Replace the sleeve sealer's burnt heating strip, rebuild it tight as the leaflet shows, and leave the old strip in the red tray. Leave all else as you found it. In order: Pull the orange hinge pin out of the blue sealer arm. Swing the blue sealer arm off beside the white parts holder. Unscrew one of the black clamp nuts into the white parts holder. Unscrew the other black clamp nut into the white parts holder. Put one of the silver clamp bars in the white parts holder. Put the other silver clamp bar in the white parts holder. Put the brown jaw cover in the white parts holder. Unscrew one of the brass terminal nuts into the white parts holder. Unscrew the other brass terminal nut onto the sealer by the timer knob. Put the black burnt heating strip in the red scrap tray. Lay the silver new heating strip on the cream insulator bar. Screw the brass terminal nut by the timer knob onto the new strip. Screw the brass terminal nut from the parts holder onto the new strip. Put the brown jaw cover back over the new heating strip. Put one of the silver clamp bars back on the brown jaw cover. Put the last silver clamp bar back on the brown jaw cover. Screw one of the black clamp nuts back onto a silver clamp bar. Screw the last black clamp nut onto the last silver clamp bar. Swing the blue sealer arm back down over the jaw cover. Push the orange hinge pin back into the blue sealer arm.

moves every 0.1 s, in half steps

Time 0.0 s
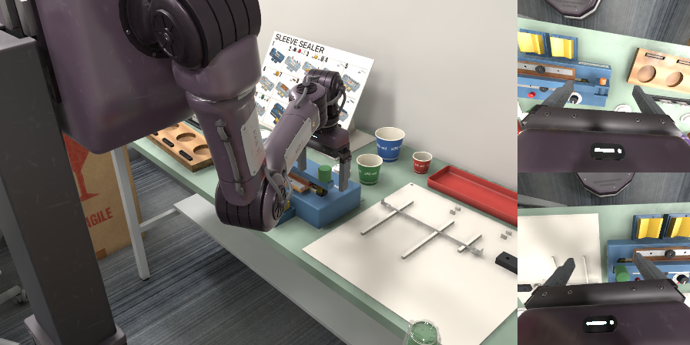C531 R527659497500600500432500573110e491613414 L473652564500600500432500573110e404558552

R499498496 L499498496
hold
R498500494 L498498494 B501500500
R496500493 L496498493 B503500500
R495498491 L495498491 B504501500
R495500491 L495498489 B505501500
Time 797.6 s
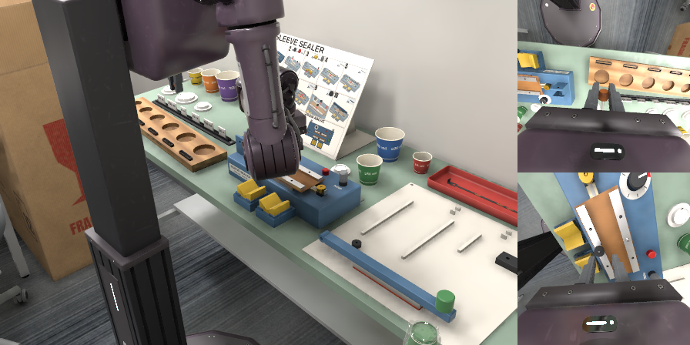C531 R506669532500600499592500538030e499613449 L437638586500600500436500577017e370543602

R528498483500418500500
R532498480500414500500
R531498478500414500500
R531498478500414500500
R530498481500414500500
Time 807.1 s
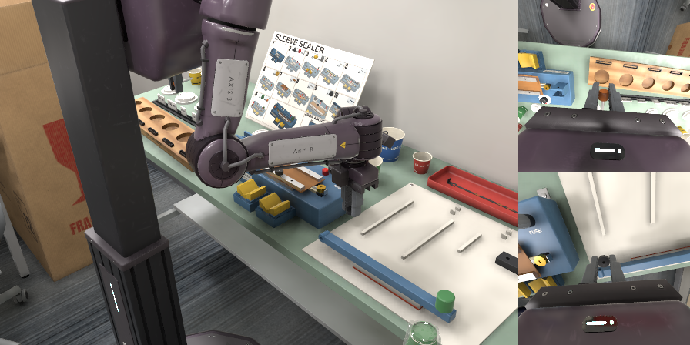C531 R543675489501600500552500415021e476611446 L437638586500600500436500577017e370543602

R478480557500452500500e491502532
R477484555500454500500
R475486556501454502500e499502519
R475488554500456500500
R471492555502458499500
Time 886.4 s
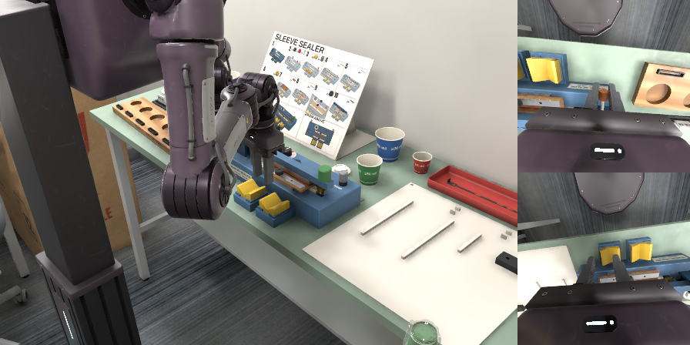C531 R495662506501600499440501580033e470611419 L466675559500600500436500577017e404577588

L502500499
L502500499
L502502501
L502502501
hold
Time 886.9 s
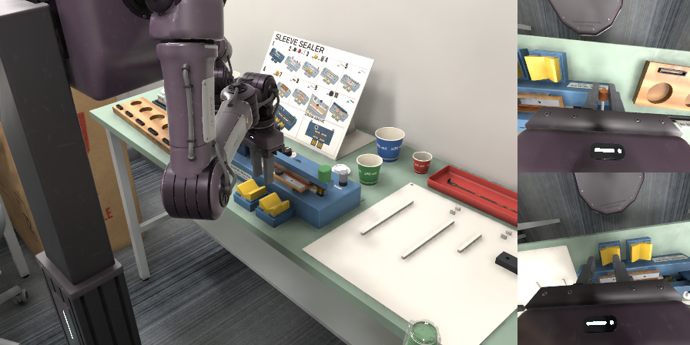C531 R495662506501600499440501580033e470611419 L467676560500600500436500577017e405577588

hold
L499500498
L502498499
L502498501
L504498501
L504500501
L502500501
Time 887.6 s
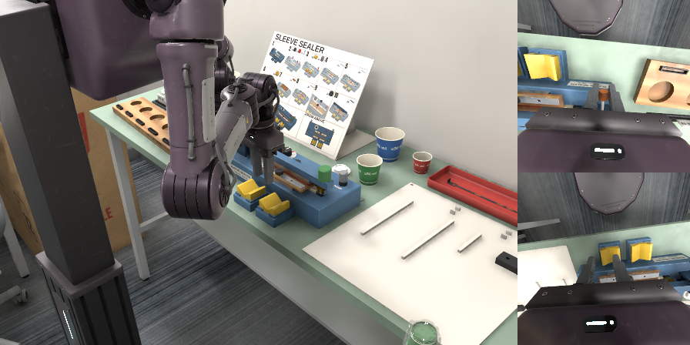C531 R495662506501600499440501580033e470611419 L468676560500600500436500577017e405577588

L502498501
L502498501
L502498501
L502498501
L503500503
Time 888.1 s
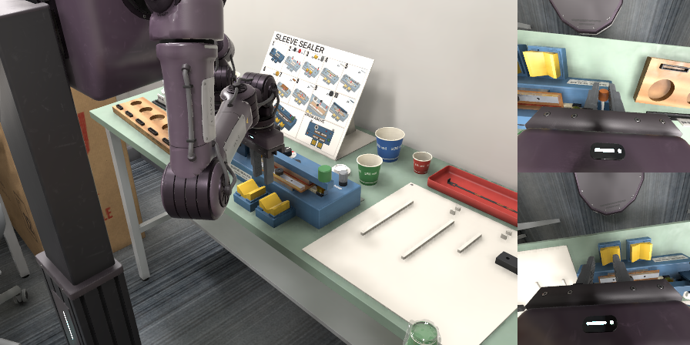C531 R495662506501600499440501580033e470611419 L469676561500600500436500577017e406577588

L502500501
L502500501
hold
L502500501
L504500501
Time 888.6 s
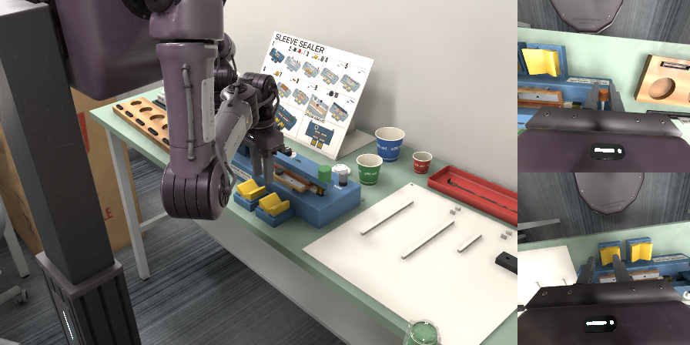C531 R495662506501600499440501580033e470611419 L470676562500600500436500577017e406577588

L504500501
L502498501
L502498501
L502498501
L502498501
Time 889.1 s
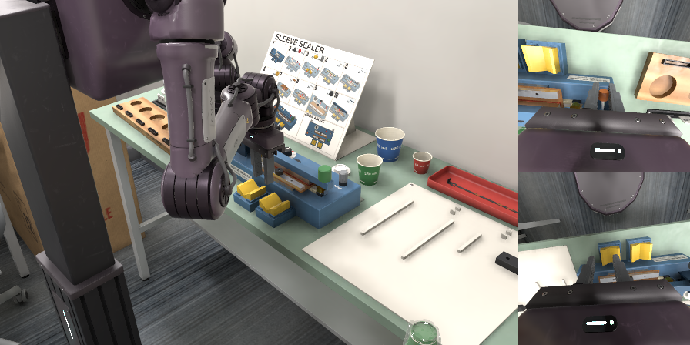C531 R495662506501600499440501580033e470611419 L471676563500600500436500577017e407577588

hold
L501498502
L502498501
L502498501
L502500501
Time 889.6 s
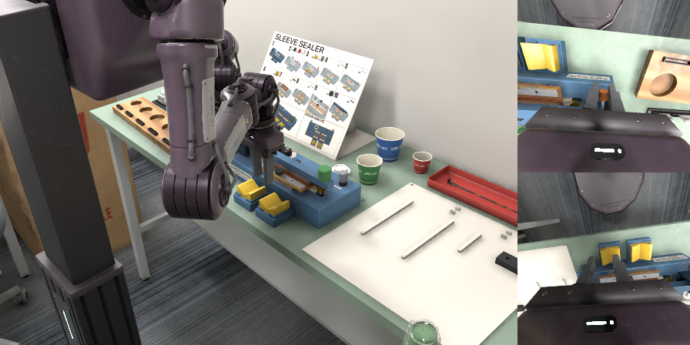C531 R495662506501600499440501580033e470611419 L472676564500600500436500577017e408577588

hold
L502498499
L502498501
L504498501
L502498501
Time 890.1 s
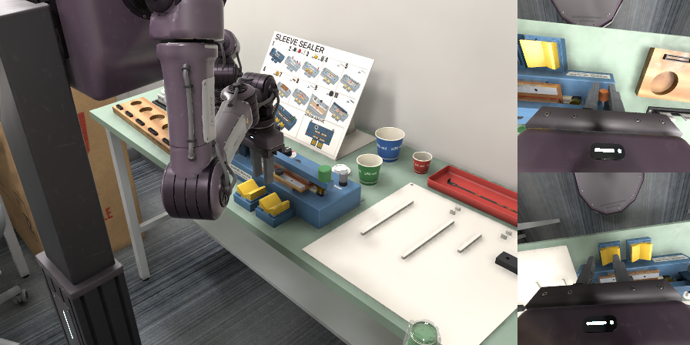C531 R495662506501600499440501580033e470611419 L473676564500600500436500577017e408577587

L502498501
hold
L502500499
L504500501
L505498503
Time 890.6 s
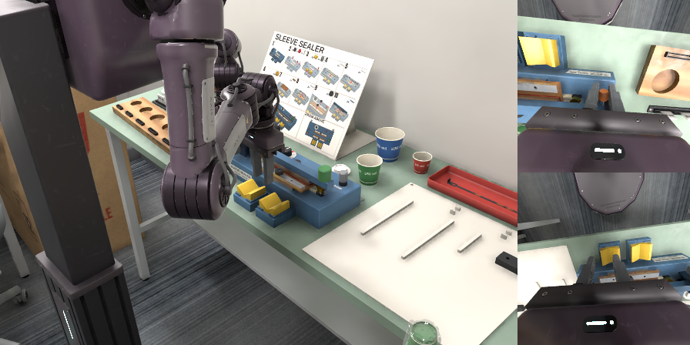C531 R495662506501600499440501580033e470611419 L474676565500600500436500577017e409577587

L503498503
L502500501
L502498501
hold
L502500499
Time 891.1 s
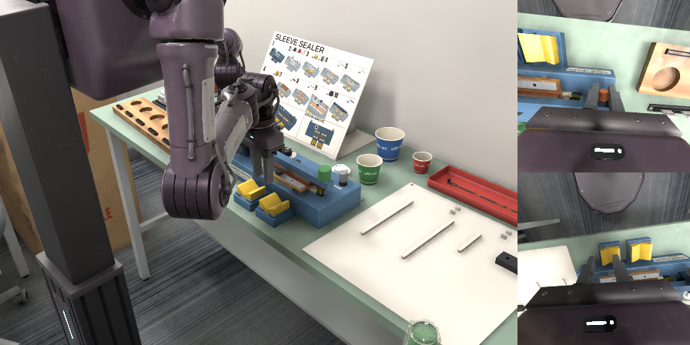C531 R495662506501600499440501580033e470611419 L475676566500600500436500577017e410577587

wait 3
L500500500
hold
L500500500
L500500500
L501500502
hold
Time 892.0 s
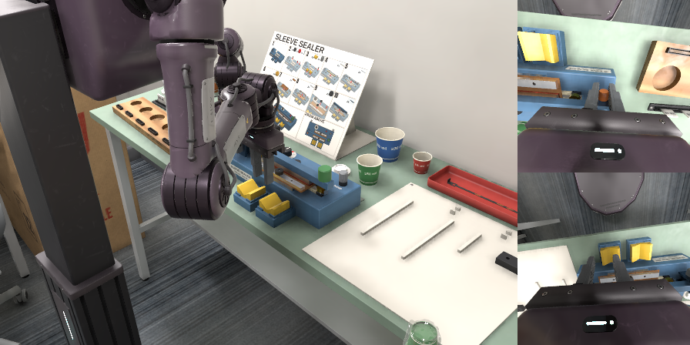C531 R495662506501600499440501580033e470611419 L475676567500600500436500577017e410577587

L500500500
L502500499
hold
L500500500
L500500500
hold
L502500499
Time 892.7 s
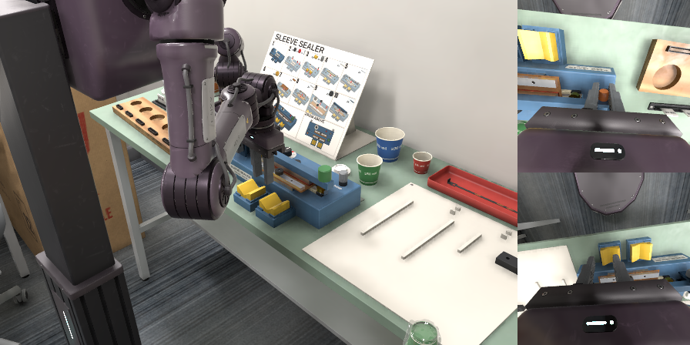C531 R495662506501600499440501580033e470611419 L476676567500600500436500577017e411577587

L502500501
hold
L502500501
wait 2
L503500503
hold
L506500505
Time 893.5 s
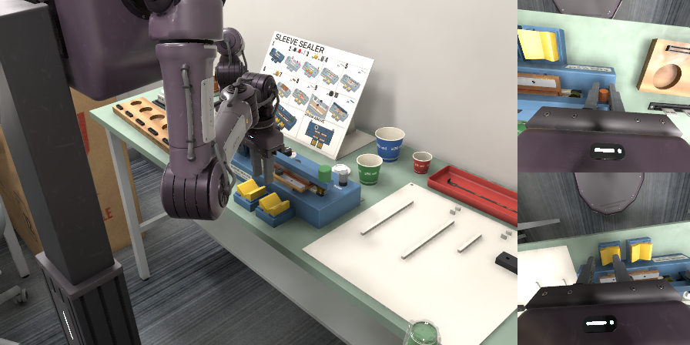C531 R494662506501600499440501580033e470611419 L476676567500600499436500577017e411577587

hold
hold
L508498506
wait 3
L506500506
L506500505
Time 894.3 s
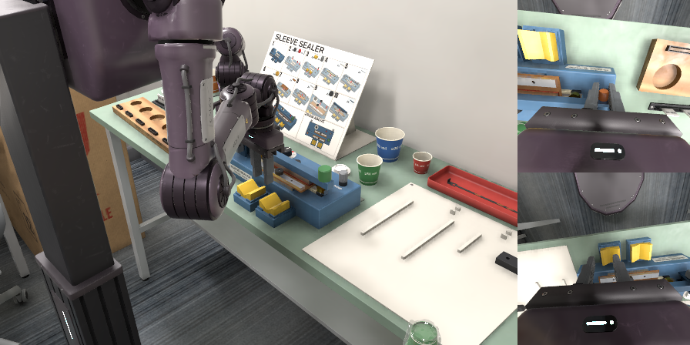C531 R494662506501600499440501580033e470611419 L476676567499600499436500577017e412577587

L505500503
L502500501
hold
L502500499
L500500500
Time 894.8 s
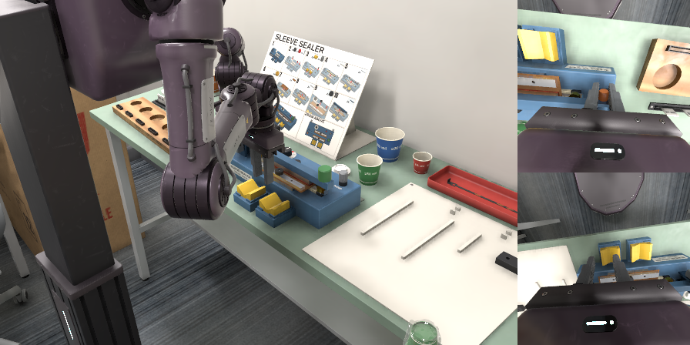C531 R495662506501600499440501580033e470611419 L476676567500600500436500577017e411577587

L499500498
hold
L497500497
hold
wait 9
L497500497
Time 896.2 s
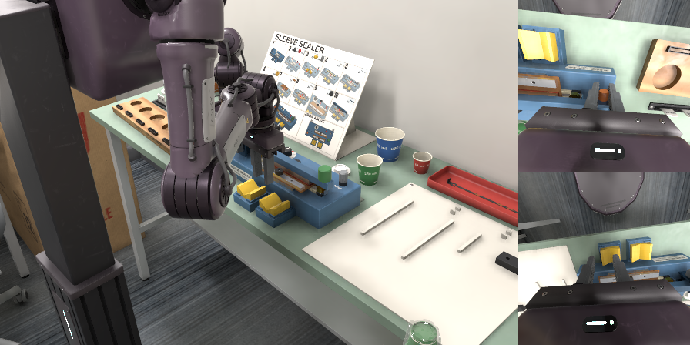C531 R495662506501600499440501580033e470611419 L476676567500600500436500577017e410577587

hold
L496500495
hold
hold
L499500496
L497500497
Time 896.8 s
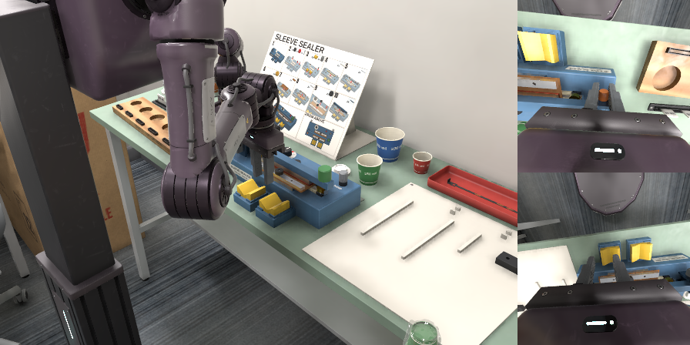C531 R495662506501600499440501580033e470611419 L475676566500600500436500577017e410577587

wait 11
L500500500
hold
L502498501
hold
hold
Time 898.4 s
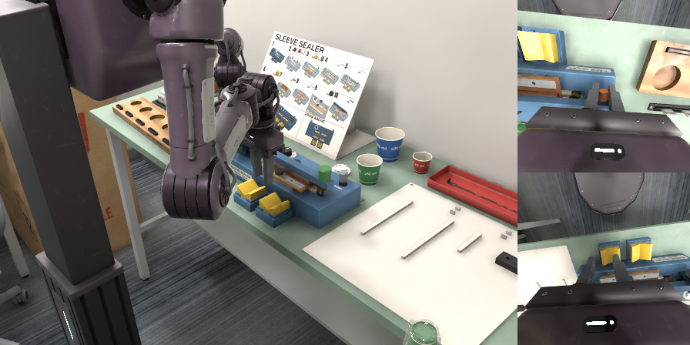C531 R495662506501600499440501580033e470611419 L475676567500600500436500577017e410577587

L502500499
hold
L502498499
hold
L502500499
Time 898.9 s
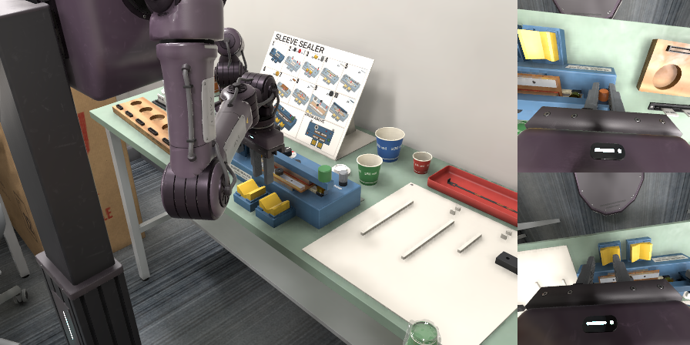C531 R495662506501600499440501580033e470611419 L476676567500600500436500577017e411577587

L500500500
L501500502
L502500501
hold
L503500503
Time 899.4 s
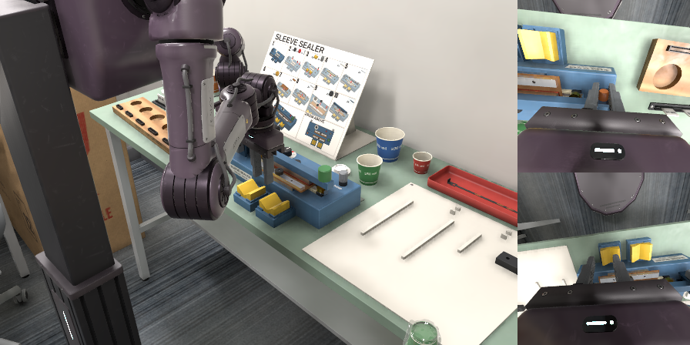C531 R494662506501600499440501580033e470611419 L476676567500600499436500577017e411577587

L504498505
L506498505
hold
L506498506
L509498508503500497500
L509498510
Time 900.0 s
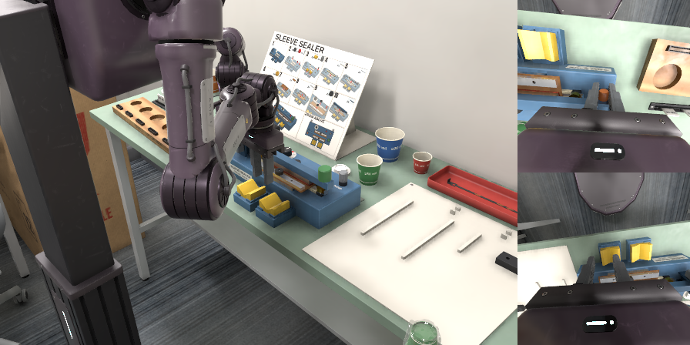C531 R494662506501600499440501580033e470611419 L476676567500600499436500577017e411577587

hold
L512498511
hold
L514498512
hold
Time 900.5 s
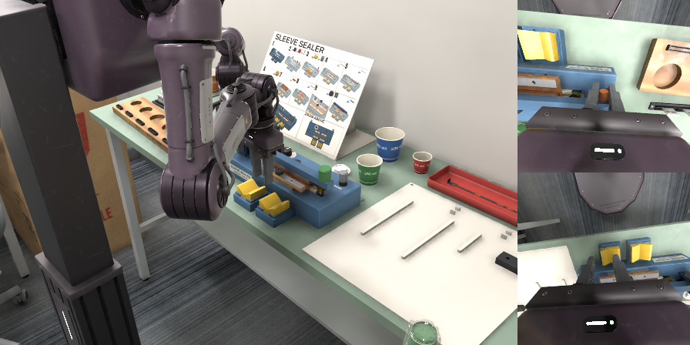C531 R494662506501600500440501580033e470611420 L476676567499600499437500577017e412577587

L515498514503498495500
hold
L515498514
L517498516
hold
hold
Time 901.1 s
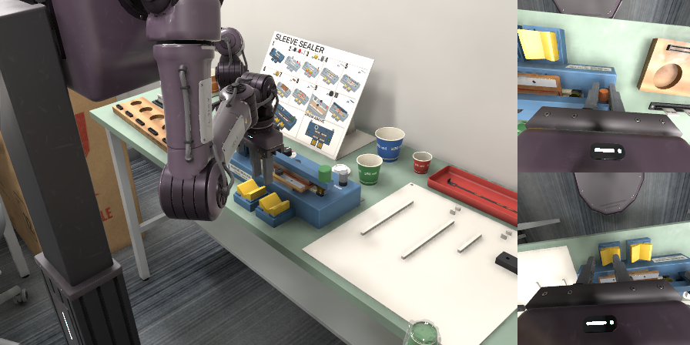C531 R494662505501600500440501580033e470611420 L476676567500600499436501577017e412577587

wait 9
L517498514
L514498512
L511498509
L511498507
L508498506502498499500
